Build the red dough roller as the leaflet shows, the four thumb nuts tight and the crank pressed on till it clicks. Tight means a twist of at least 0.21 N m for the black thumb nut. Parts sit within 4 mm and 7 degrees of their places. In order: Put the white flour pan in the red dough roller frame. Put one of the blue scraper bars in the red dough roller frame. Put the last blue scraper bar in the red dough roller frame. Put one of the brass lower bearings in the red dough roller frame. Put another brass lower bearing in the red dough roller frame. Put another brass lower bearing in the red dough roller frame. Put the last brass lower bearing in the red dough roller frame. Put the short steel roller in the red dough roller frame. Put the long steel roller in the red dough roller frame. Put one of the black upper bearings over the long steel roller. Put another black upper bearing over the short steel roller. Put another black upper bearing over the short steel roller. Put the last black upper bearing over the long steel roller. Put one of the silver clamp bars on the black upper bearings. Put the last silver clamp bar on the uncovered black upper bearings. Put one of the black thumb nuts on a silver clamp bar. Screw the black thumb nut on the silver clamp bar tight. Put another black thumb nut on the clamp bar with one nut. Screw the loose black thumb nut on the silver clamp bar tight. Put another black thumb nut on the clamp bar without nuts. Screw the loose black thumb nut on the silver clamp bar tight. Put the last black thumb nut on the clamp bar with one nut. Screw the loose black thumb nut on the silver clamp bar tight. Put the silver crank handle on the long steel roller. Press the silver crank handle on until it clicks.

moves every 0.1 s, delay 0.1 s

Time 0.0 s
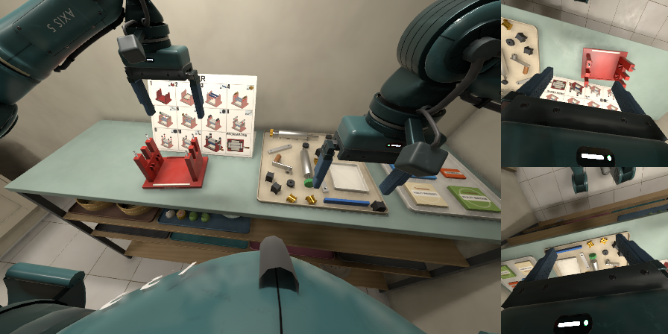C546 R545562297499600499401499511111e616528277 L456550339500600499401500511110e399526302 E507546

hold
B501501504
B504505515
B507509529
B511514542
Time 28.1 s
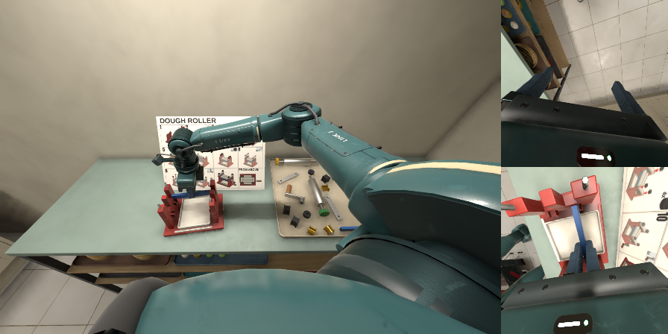C544 R450619340486599499484499599008e530549337 L378581225501600500452500412110e389540153 E469543

R499502500
R499504500
R500505500
R501504500
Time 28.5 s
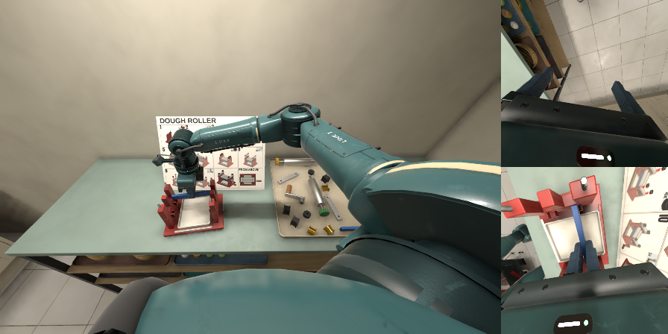C544 R450620340486599498484500599008e529550337 L378581225501600500452500412110e389540153 E469543

R501503500
R500504500
hold
hold
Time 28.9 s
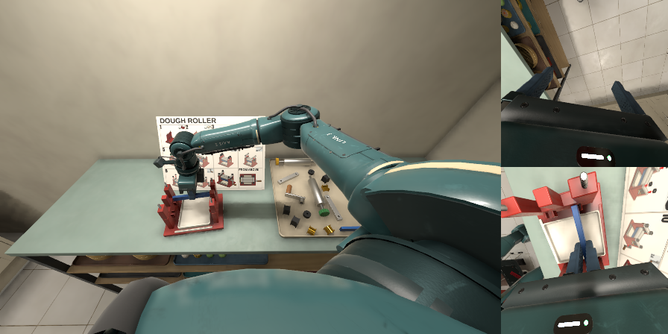C544 R450622340486599498484500599008e529551337 L378581225501600500452500412110e389540153 E469543

R500500500
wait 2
R500501500
R500503499
R500505499501500499500
R499505500
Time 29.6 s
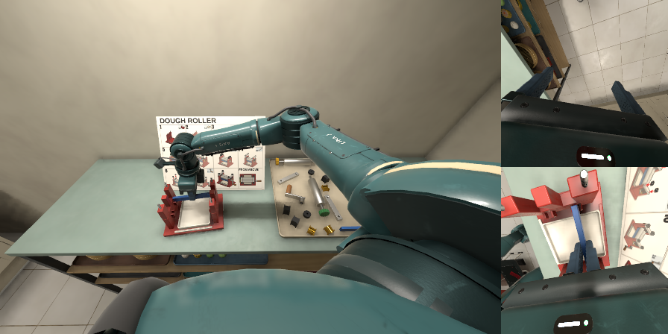C544 R450623340486599499485499599008e529551336 L378581225501600500452500412110e389540153 E469543

R499505500
R500505500
R500505500
R500504500
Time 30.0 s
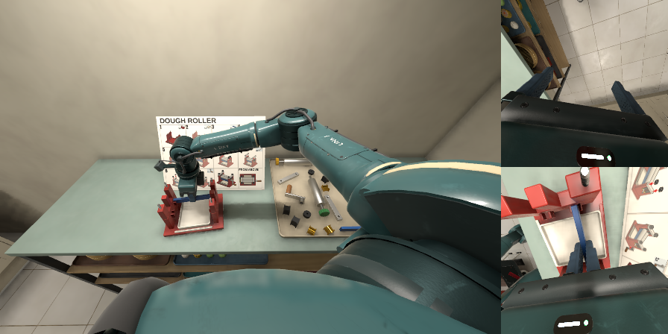C544 R449625340487599499485499599008e528552336 L378581225501600500452500412110e389540153 E469543

R501500500
hold
hold
hold
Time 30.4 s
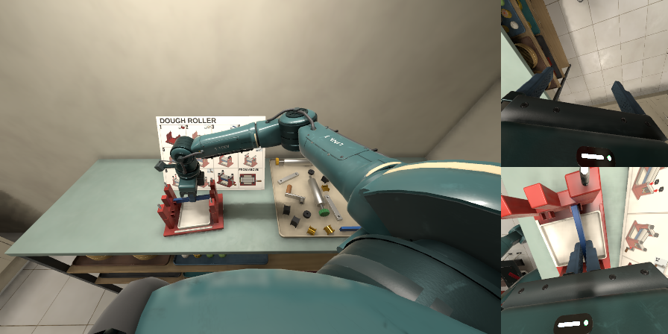C544 R450625340487599499485499599008e528552336 L378581225501600500452500412110e389540153 E469543

R500500500
hold
hold
R500501500
R500502500
R500504500
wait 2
R500500500500500500500
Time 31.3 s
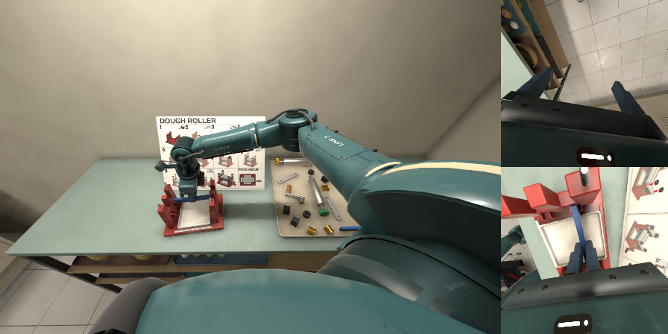C544 R449625340486599499484499599008e528552336 L378581225501600500452500412110e389540153 E469543

hold
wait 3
R499500500500500500515
R500500500500500500510
hold
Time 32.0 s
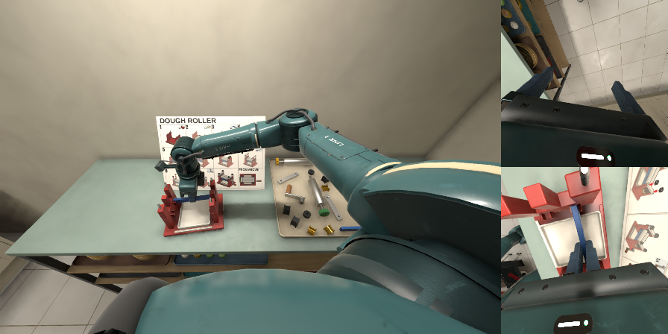C544 R449625340486599499485499599009e529552336 L378581225501600500452500412110e389540153 E469543

hold
R500493500500500499500
R500480500
R500464500
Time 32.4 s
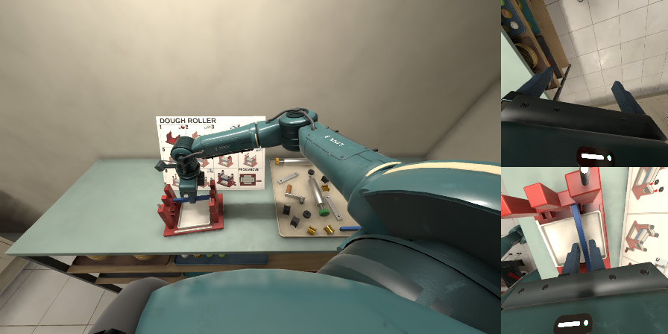C544 R450624340486599499485499599018e529552336 L378581225501600500452500412110e389540153 E469543

R500450502
R510450500
R531462496500501499500
R548481493
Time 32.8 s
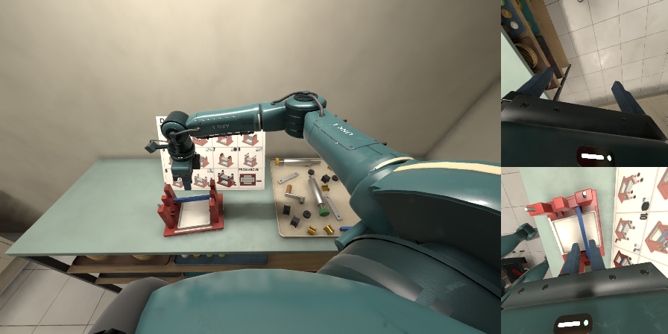C544 R451605340486599499484499599018e532543338 L378581225501600500452500412110e389540153 E469543

R557499491499501498500
R561510490499501498500
R562513491500502498500
R563513491500502498500
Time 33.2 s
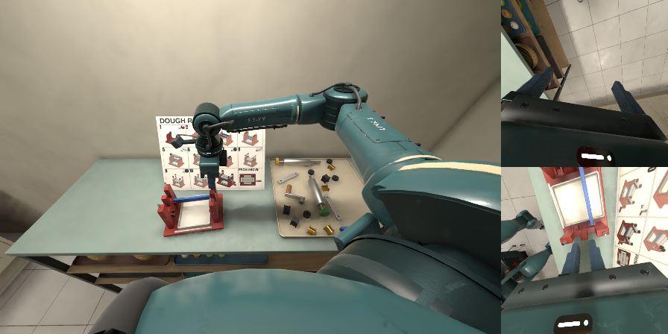C544 R474602336488599500486499599018e554540339 L378581225501600500452500412110e389540153 E469543

R564513490500502497500e558499484
R565514490
R564514490499501498500
R564514490499501498500
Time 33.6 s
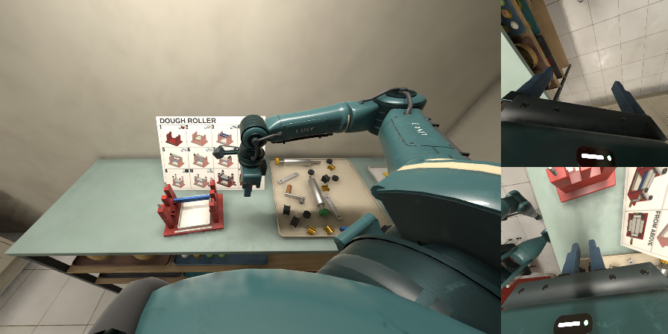C544 R502607333490600501489498599018e580541332 L378581225501600500452500412110e389540153 E469543

R564513490500502498500
R563511490500502498500
R563511490500501498500
R563511490499501497500
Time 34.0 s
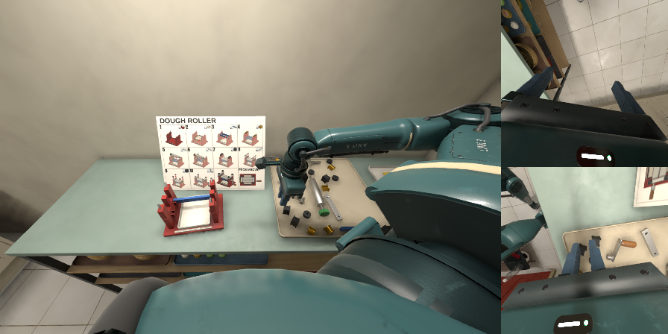C544 R530612328492600501491499600018e605541313 L378581225501600500452500412110e389540153 E469543

R561511490500502497500
R561511491500502498500e527492440
R561511491e520493439
R561512491500501498500
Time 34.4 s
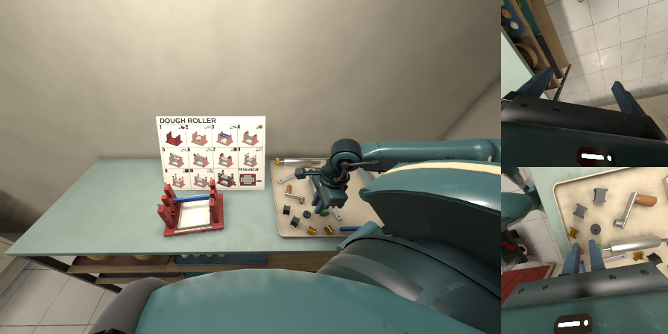C544 R557617324495600501493499600018e620538287 L378581225501600500452500412110e389540153 E469543

R562512492500502498500
R559513493500502498500e503491460
R553516493500501498500
R539518494500501498500
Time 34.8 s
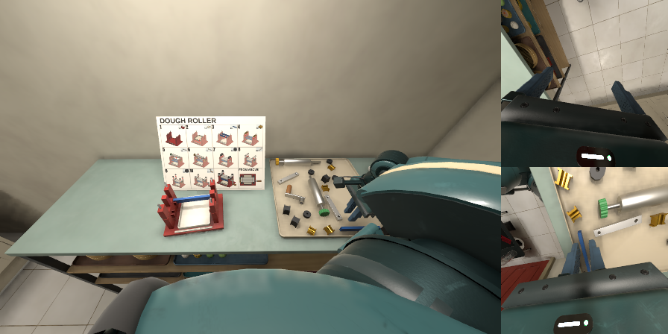C544 R584622320497600501496499600018e624534265 L378581225501600500452500412110e389540153 E469543

R522518497
R509513499
R503506500
hold
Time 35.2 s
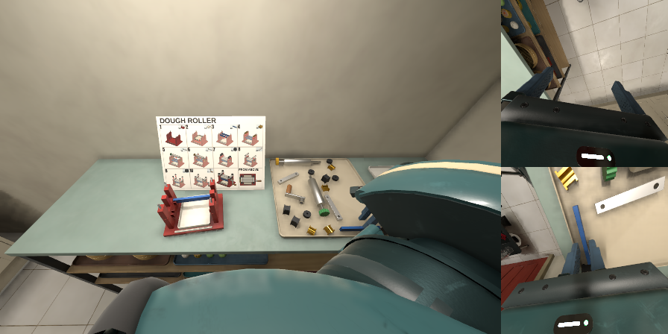C544 R595629319499600501497499600018e624532262 L378581225501600500452500412110e389540153 E469543

hold
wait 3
R499500500
hold
R499500500
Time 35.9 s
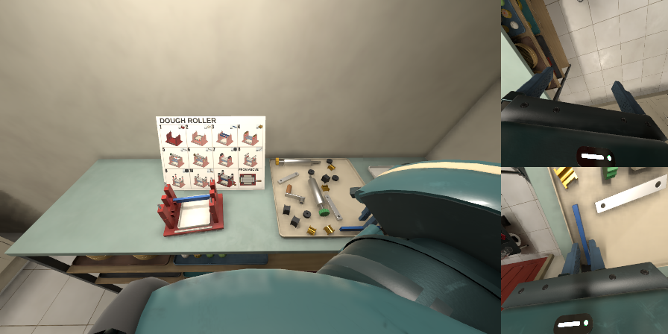C544 R595630319499600501497499600018e624532262 L378581225501600500452500412110e389540153 E469543

hold
hold
R500508499
R501517499e500507508
R501519499
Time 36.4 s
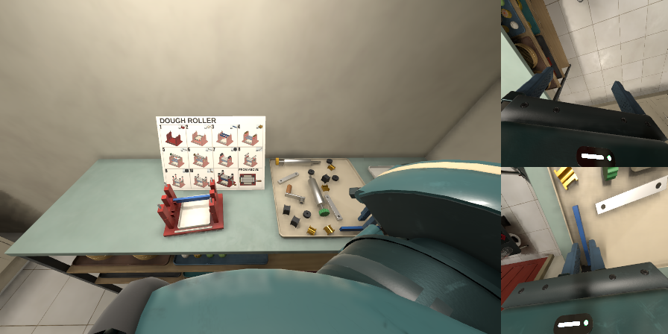C544 R595631319499600501497499600018e624533263 L378581225501600500452500412110e389540153 E469543

R500516500
R500509500
hold
hold
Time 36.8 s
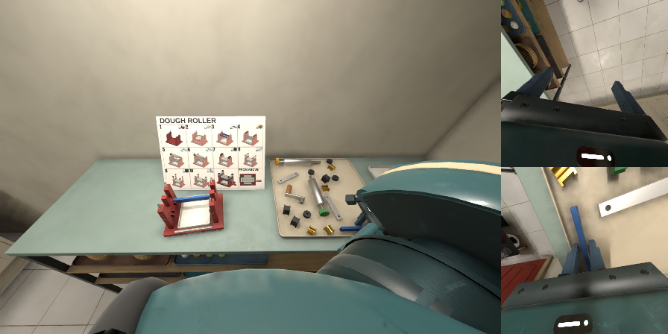C544 R595638318499600501497499600018e624535267 L378581225501600500452500412110e389540153 E469543

R500500500500500500482
hold
hold
hold
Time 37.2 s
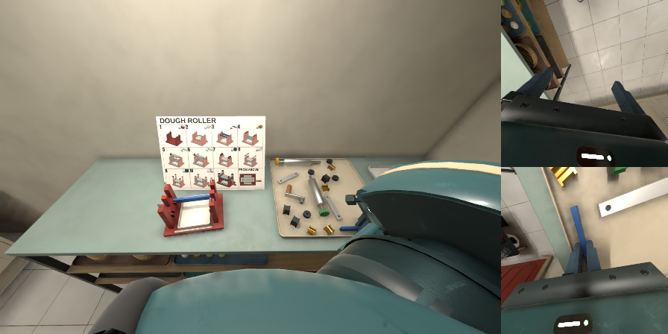C544 R595638318499600501497499600009e624535267 L378581225501600500452500412110e389540153 E469543

hold
hold
R501486500
R499472500
R488462502e500494484
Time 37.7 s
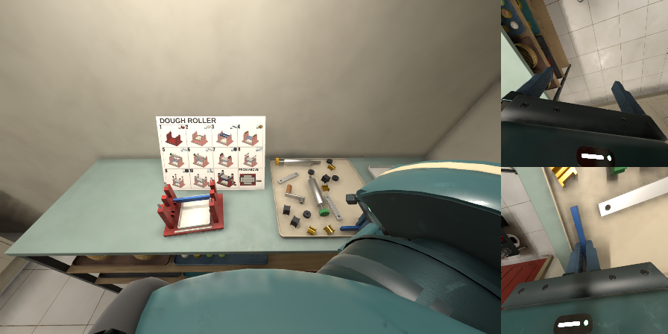C544 R596635318499600501497499600008e624534265 L378581225501600500452500412110e389540153 E469543

R475458506e500500493
R460465512500499500500
R450476516500498500500
R443483517
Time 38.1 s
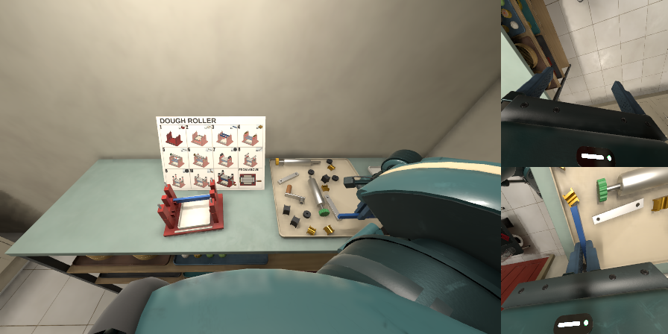C544 R586619321499600501496499600008e624533264 L378581225501600500452500412110e389540153 E469543

R441485517499499500500
R442486518500498501500
R444486518
R444485516500499500500
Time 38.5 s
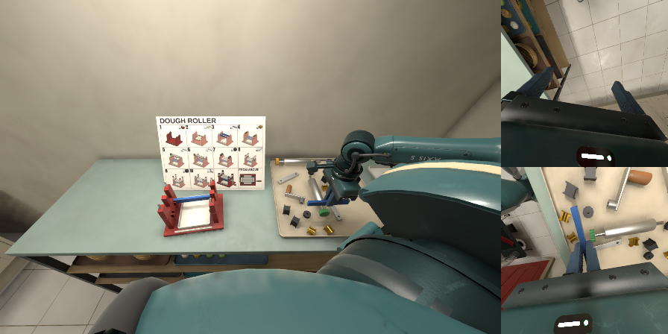C544 R560612329499600501494499600008e620537287 L378581225501600500452500412110e389540153 E469543

R444485514500499500500
R443486512500498500500
R441487510
R440487506500499501500e452499546
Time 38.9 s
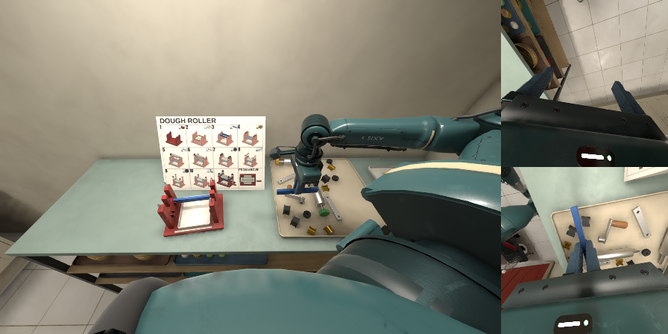C544 R539607334499600500492499600008e606541312 L378581225501600500452500412110e389540153 E469543

R439487503500498501500
R440488500
R440490496500498500500
R440492495
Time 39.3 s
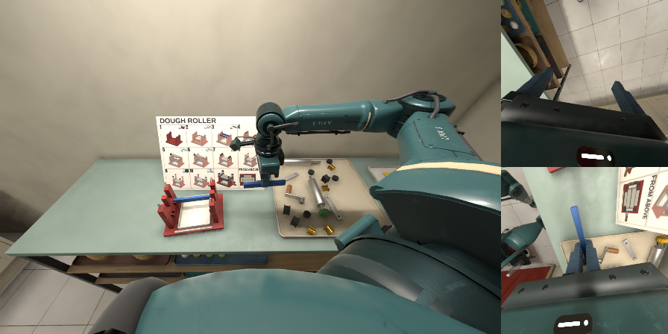C544 R509600337499600500490500599008e583541330 L378581225501600500452500412110e389540153 E469543

R440493493e441496518
R439494491501498501500e440495513
R439495490
R439497491500498501500
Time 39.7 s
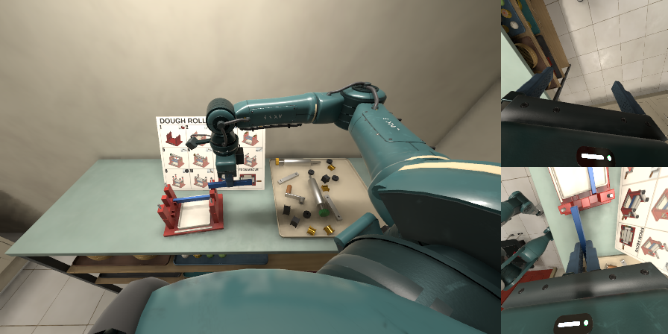C544 R486597334500600500488500599008e556539339 L378581225500600500452500412110e389540153 E469543

R440499492
R447512493
R458526496500499501500
R476539499
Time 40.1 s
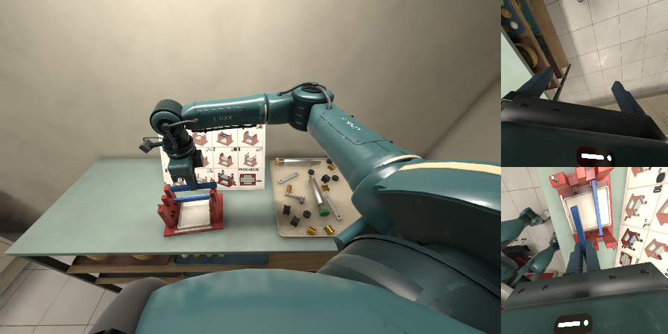C544 R459596330499600500486500599008e530540337 L378581225501600500452500412110e389540153 E469543

R493545500
R501537501
R502523501501500500500
R501511500
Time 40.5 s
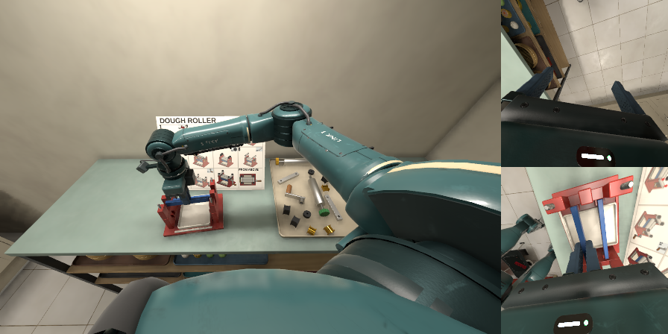C544 R450614329499600500485500599008e523549335 L378581225501600500452500412110e389540153 E469543

hold
hold
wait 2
R501500500
R501500498
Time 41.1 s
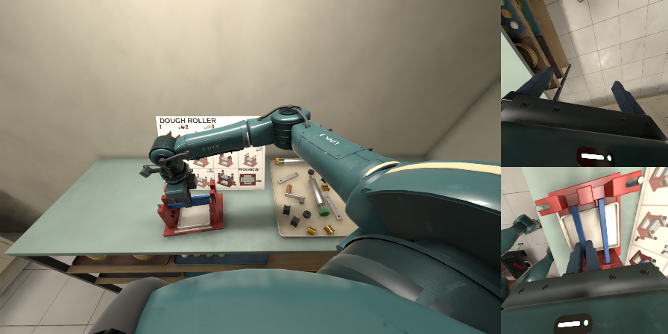C544 R451617329499600501485499599008e523550335 L378581225501600500452500412110e389540153 E469543

R502500495500500499500
R502502495
R501504498
R501505500
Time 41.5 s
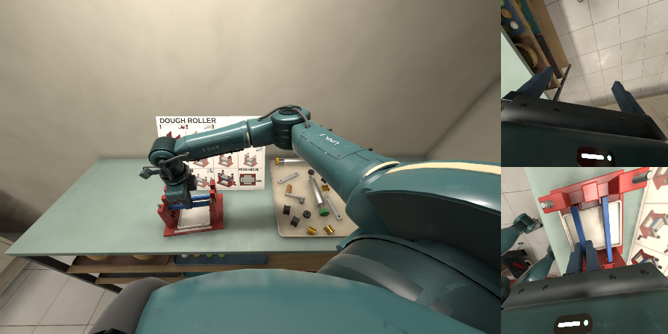C544 R451617328500600501485499599008e523550335 L378581225501600500452500412110e389540153 E469543

R500505500
R500505500
R500505500
R500503500
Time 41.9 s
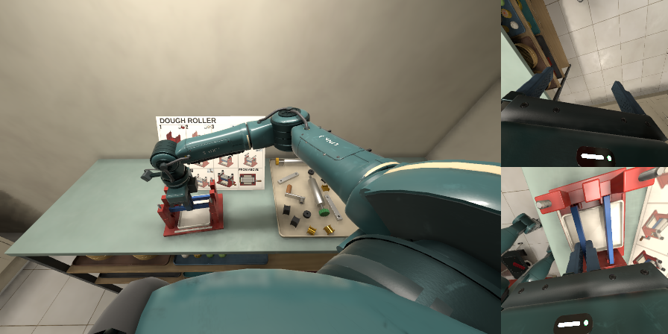C544 R451620328500600501485499599008e523551335 L378581225501600500452500412110e389540153 E469543

hold
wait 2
R499500500
R499501500
R500503500500499500500
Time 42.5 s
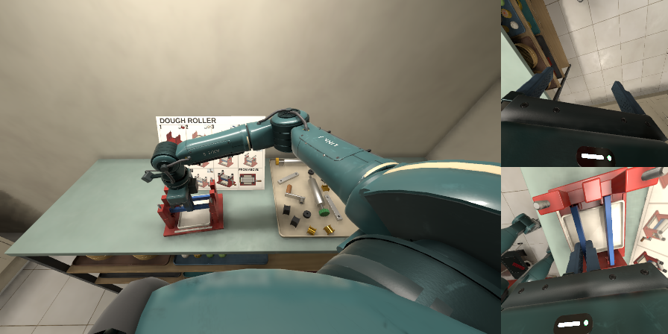C544 R451621328500600501485499599008e523552335 L378581225501600500452500412110e389540153 E469543

R500504500
R500504500
R500505500
R500506499
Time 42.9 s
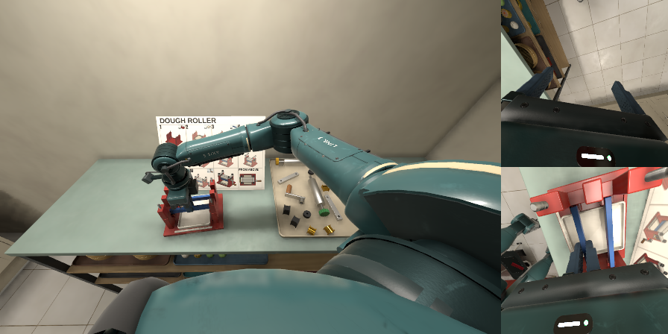C544 R451622328500600501484499599008e523552334 L378581225501600500452500412110e389540153 E469543

R499505499
R500505499
R500504500
hold
